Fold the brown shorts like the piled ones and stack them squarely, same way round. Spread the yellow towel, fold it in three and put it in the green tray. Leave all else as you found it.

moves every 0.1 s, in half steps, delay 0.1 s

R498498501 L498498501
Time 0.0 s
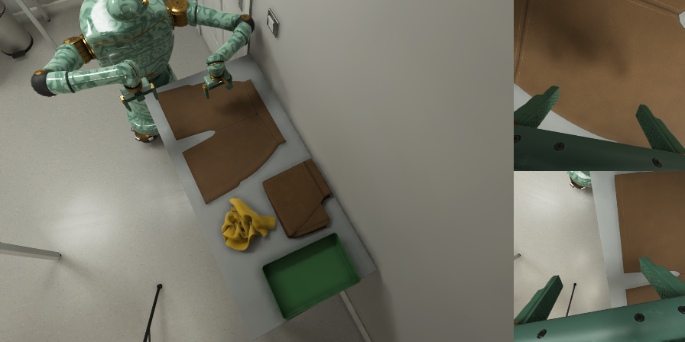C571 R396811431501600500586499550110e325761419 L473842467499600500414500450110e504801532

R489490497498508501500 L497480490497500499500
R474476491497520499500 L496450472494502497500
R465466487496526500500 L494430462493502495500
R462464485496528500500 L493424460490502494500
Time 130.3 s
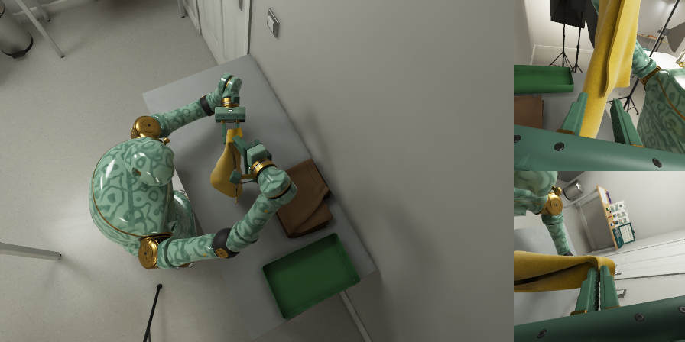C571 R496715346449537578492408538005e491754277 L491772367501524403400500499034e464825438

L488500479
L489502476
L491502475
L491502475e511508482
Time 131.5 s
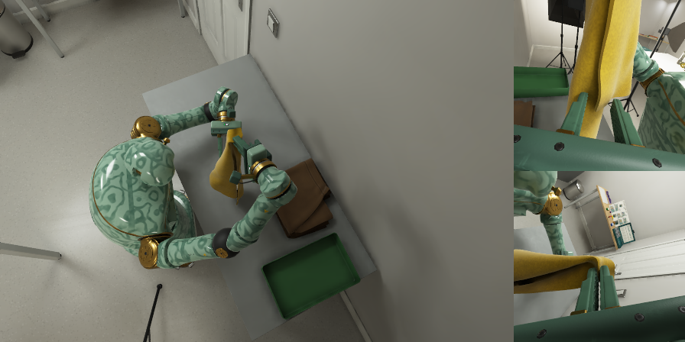C571 R496715346449537578492408538005e491754277 L488774354501524403400499499034e468828431

hold
hold
hold
hold
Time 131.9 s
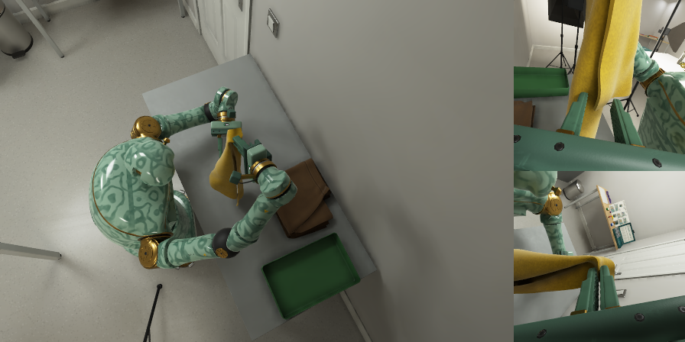C571 R496715346449537578492408538005e491754277 L488774354501524403400499499034e468828431

hold
hold
hold
hold
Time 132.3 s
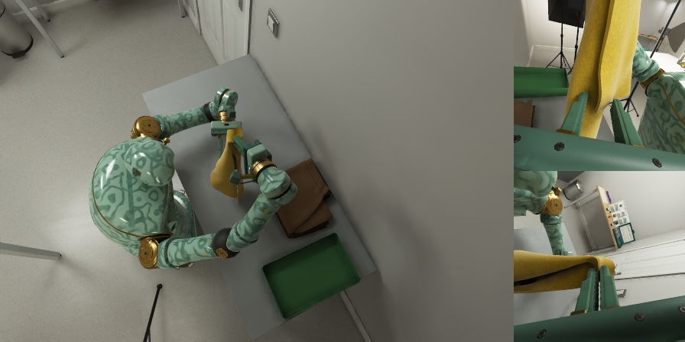C571 R496715346449537578492408538005e491754277 L488774354501524403400499499034e468828431

hold
hold
hold
hold
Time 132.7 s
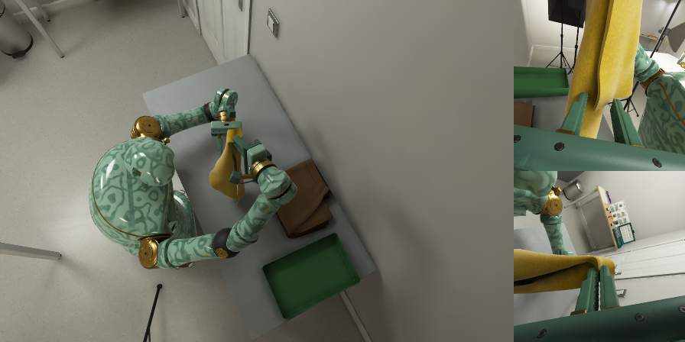C571 R496715346449537578492408538005e491754277 L488774354501524403400499499034e468828431

hold
hold
hold
hold
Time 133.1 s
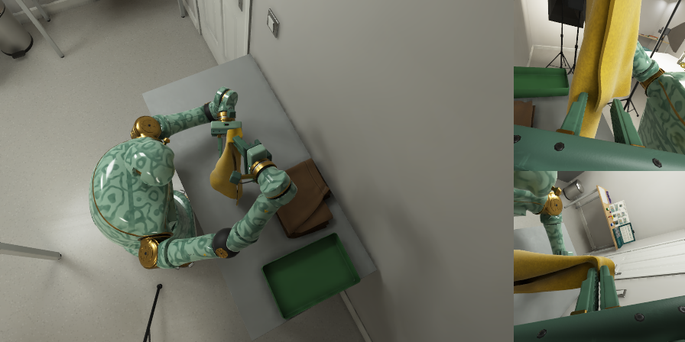C571 R496715346449537578492408538005e491754277 L488774354501524403400499499034e468828431

hold
hold
hold
hold
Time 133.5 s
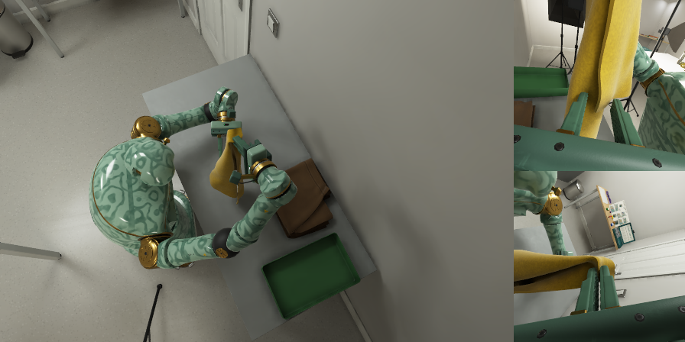C571 R496715346449537578492408538005e491754277 L488774354501524403400499499034e468828431

hold
hold
hold
hold
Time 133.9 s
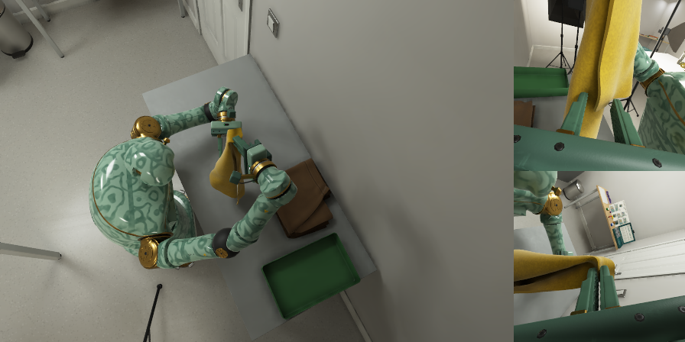C571 R496715346449537578492408538005e491754277 L488774354501524403400499499034e468828431

hold
hold
hold
hold
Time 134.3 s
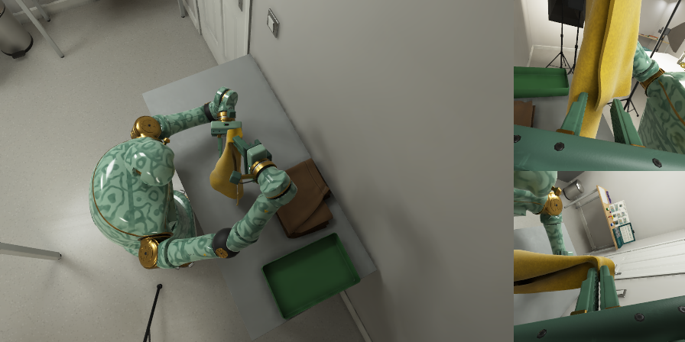C571 R496715346449537578492408538005e491754277 L488774354501524403400499499034e468828431

hold
hold
hold
hold
hold
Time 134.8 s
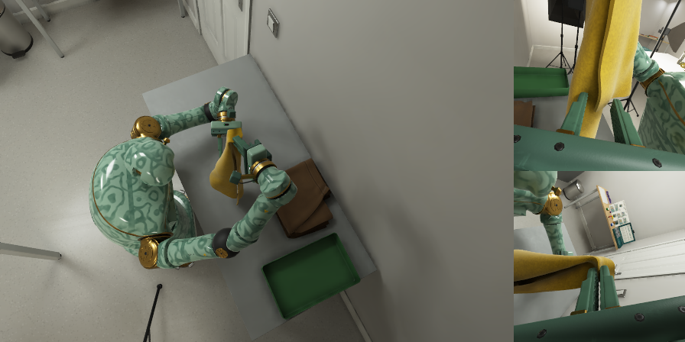C571 R496715346449537578492408538005e491754277 L488774354501524403400499499034e468828431

hold
hold
hold
hold
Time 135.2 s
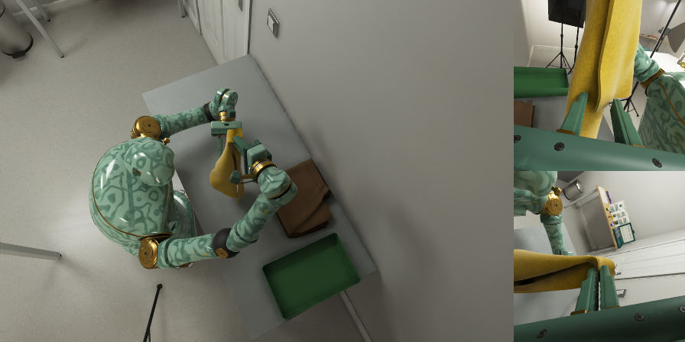C571 R496715346449537578492408538005e491754277 L488774354501524403400499499034e468828431

hold
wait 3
L501500497500500500492
L502502495500500500482
L502502495
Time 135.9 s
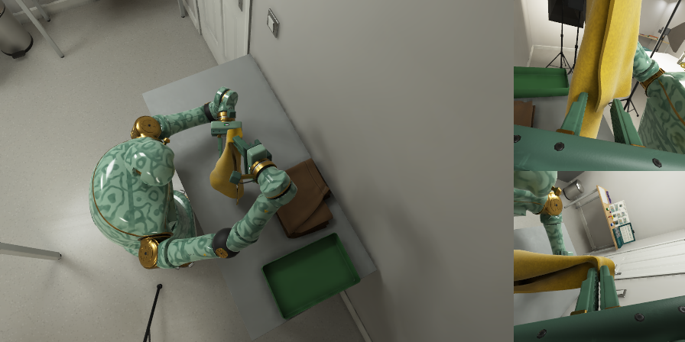C571 R496715346449537578492408538005e491754277 L488775354501524403400499499016e468828430

L502502495
hold
hold
L500498500499500498492
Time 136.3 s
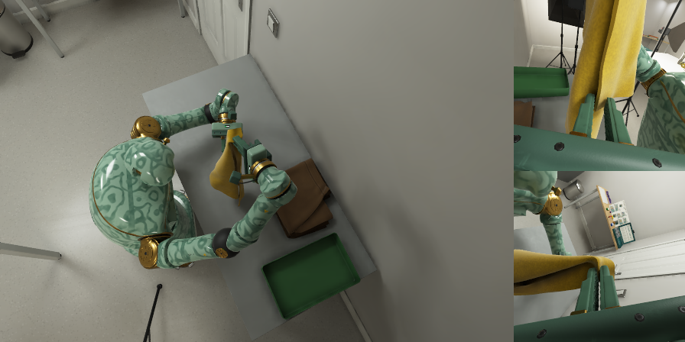C571 R496715346449537578492408538005e491754277 L489775353501524403400499499016e468828430

L500500500499500498492
L497500499500500500495
L497498499
hold
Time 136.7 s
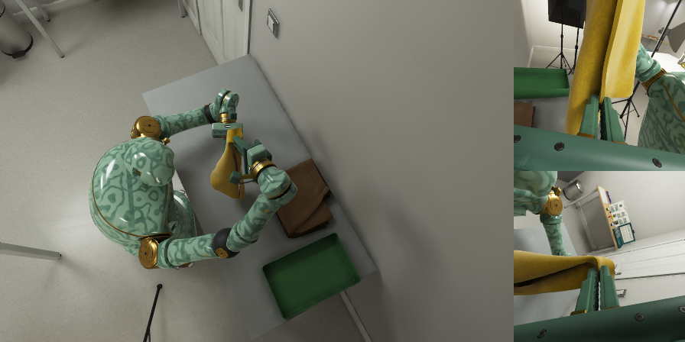C571 R496715346449537578492408538005e491754277 L489775353501524403400500499003e468829430

hold
hold
hold
hold
